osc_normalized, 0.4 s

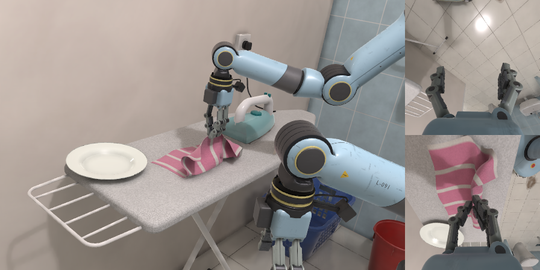R 546 -324 980, 0 0 -100, -71 71 -1, 2. L 501 241 977, 0 0 -100, 0 100 0, 104. Camera 705 738 1426, -11 -91 -39, -99 7 12

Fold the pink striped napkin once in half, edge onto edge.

[0.000, 0.000, 0.000, 0.000, 0.000, 0.000, 0.99, 0.000, 0.000, 0.000, 0.000, 0.000, 0.000, -1.00]
